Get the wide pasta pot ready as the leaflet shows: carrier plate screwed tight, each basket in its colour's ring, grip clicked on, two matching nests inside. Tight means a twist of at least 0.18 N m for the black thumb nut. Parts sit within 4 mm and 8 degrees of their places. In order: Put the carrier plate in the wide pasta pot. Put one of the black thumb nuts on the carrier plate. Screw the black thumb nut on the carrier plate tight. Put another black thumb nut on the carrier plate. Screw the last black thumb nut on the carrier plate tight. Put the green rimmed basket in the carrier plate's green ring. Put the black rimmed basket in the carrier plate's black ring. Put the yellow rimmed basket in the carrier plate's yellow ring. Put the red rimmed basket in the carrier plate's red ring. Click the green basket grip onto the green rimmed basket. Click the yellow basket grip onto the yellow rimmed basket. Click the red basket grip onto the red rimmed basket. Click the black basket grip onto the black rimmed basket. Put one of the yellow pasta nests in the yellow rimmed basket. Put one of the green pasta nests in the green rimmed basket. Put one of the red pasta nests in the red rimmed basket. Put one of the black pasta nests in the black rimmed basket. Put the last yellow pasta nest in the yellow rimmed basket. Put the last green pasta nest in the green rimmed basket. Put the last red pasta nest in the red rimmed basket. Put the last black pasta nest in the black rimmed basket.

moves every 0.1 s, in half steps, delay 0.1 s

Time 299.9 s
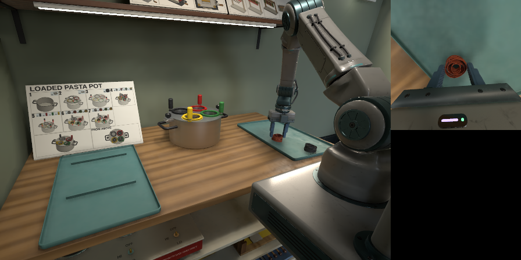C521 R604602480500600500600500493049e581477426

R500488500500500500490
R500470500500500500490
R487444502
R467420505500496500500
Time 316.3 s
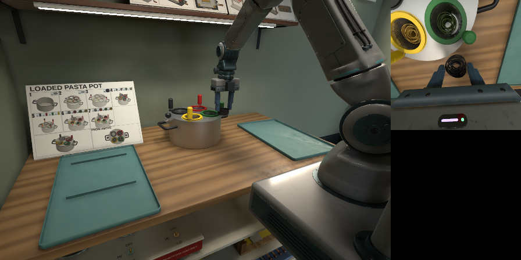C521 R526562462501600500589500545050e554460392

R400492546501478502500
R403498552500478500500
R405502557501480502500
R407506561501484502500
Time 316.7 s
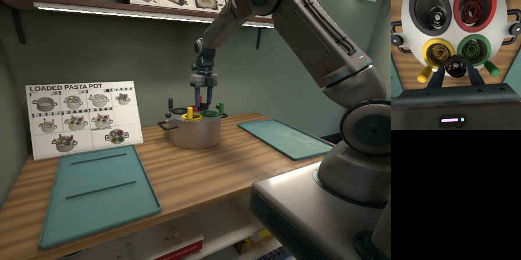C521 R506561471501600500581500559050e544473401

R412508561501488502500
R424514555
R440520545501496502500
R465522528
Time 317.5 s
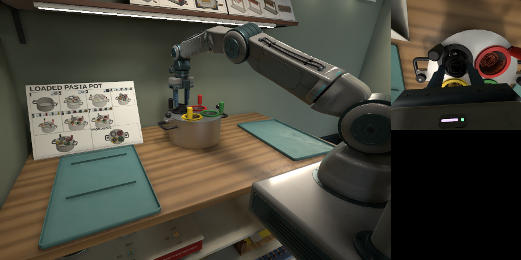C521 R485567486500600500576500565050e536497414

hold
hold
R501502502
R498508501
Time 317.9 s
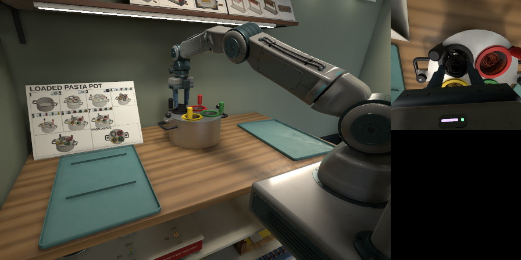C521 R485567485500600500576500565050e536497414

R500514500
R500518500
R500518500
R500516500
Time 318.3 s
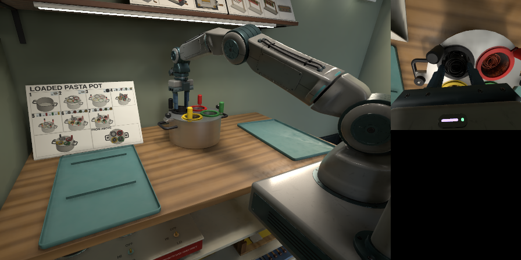C521 R485570485500600500576500565050e536498415

R500512500
R500508500
hold
hold
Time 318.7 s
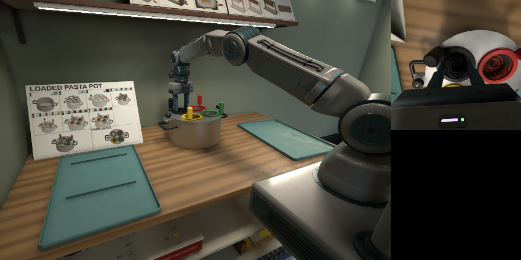C521 R485572486500600500576500565050e535499415

hold
R500500500500500500514
R500500500500500500510
hold
hold
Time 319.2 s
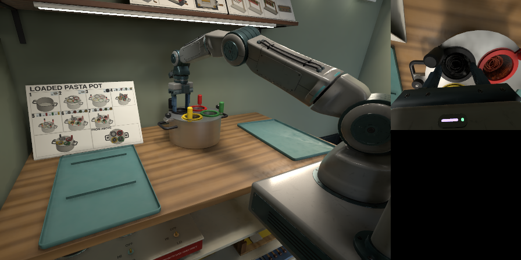C521 R485572486500600500576500565060e535499415

hold
R500496500
R500492500
R500486500
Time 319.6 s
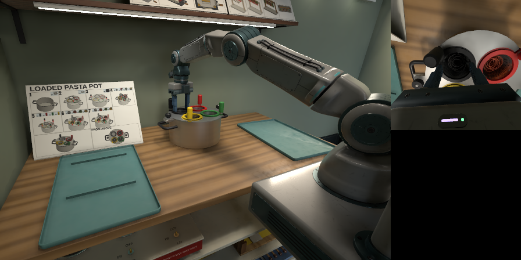C521 R485572486500600500576500565060e535499415

R500484500
hold
hold
hold
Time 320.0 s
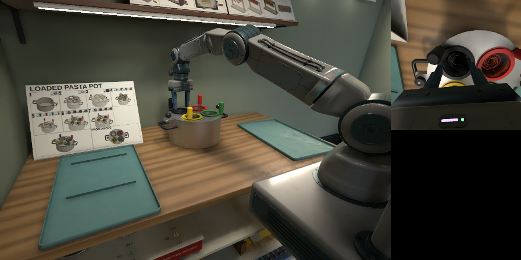C521 R485569485500600500576500565060e536498415

R501500502500500500460
R503500501500500500460
R502500499500500500460
R500500500500500500480
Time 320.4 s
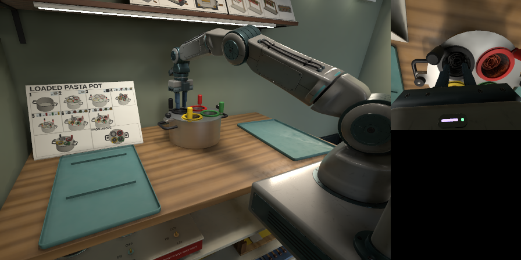C521 R485569486500600500576500565005e536498415

R500498500503500501500
R504500498508500507500
R508502494515500513500
R505516493514500511500
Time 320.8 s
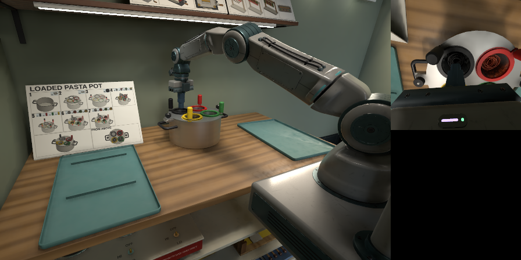C521 R485570486496600504576500565000e537491411

R501534497508500507500
R497540504
R500532504
R501520502
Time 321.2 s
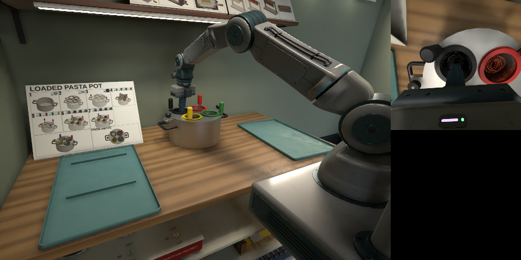C521 R485576485492599509576500565000e537490410

R501516502
R498510501
R496504500
R494504501
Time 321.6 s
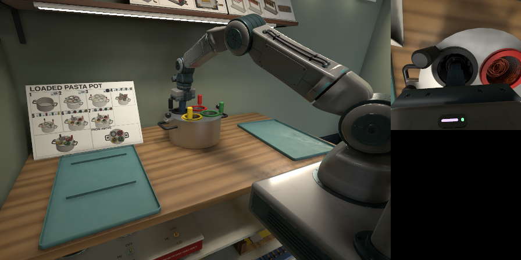C521 R485578486492599509576500565000e536492411

R494504501
hold
R498502501
R498498501
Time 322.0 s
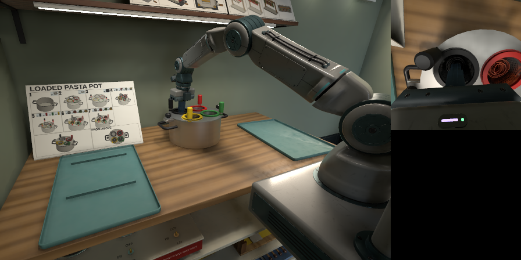C521 R484578486492599509576500565000e536492411

R498492501
R500480500
R503468496e499486489
R503464496496500495500
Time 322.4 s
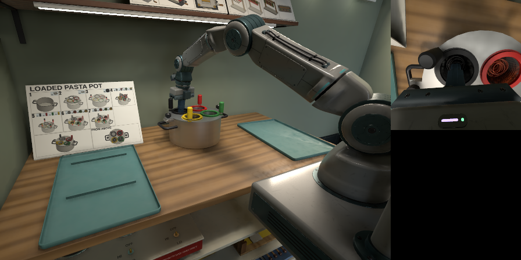C521 R484575486492599509576500565000e536491410

R502468495488500490500
R502478499488500488500
R503486501488500490500
R504492500
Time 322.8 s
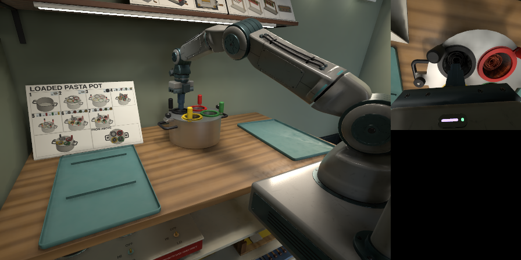C521 R485570485499600501576500565000e535496413

hold
hold
hold
hold
hold
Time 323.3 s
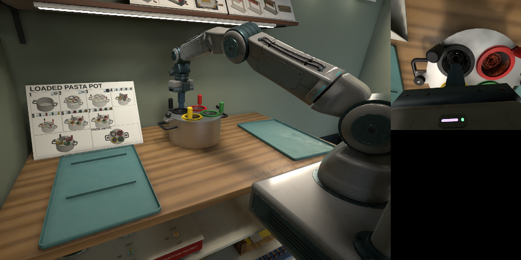C521 R485569485499600500576500565000e535497414

R499500498
R497502499
R497500499
hold
hold
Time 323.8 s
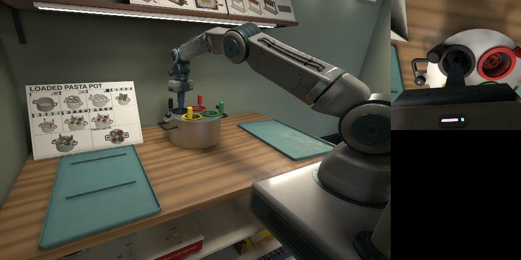C521 R485570485499600500576500565000e535497414

R505480497
R513458494503502501537
R531434485509508509500
R549420472516514515540
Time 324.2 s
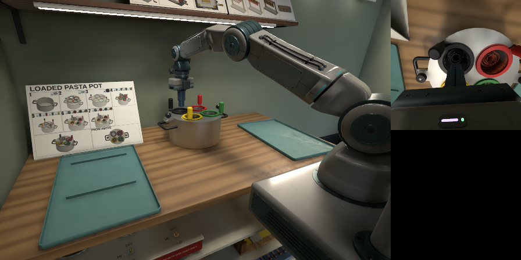C521 R486564484499600502577500564031e538488410

R559414456519520515540
R558416445518524514540
R552412452510528506533
R550408465503530501500
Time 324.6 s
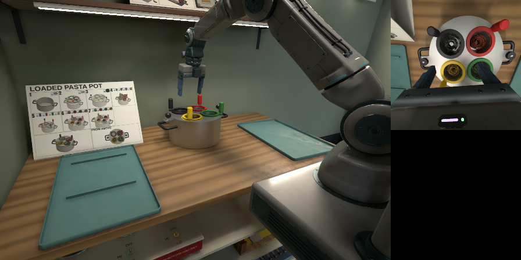C521 R498547475489598515585502552109e549464392

R543414484498526496500
R536426496498520496500
R525448501498512496500
R516468501
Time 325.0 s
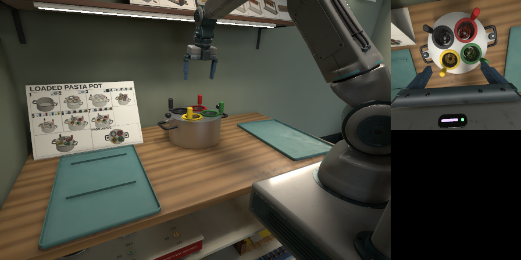C521 R506530472493598517593501537110e554458387

R507486501
hold
hold
hold
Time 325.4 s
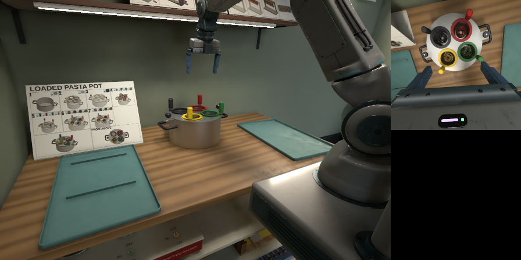C521 R507527472494598516593500536110e555458386

hold
hold
hold
hold
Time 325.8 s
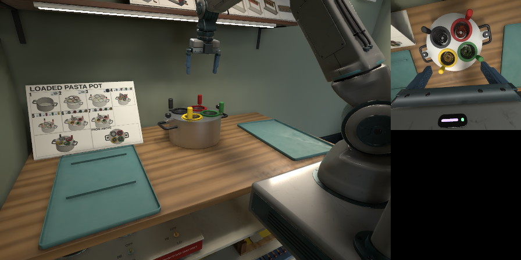C521 R507527472494598516593500536110e555458386

hold
hold
hold
hold
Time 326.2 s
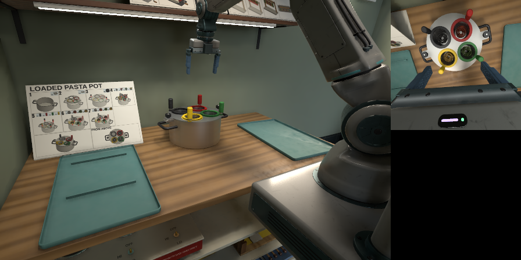C521 R507527472494598516593500536110e555458387

done
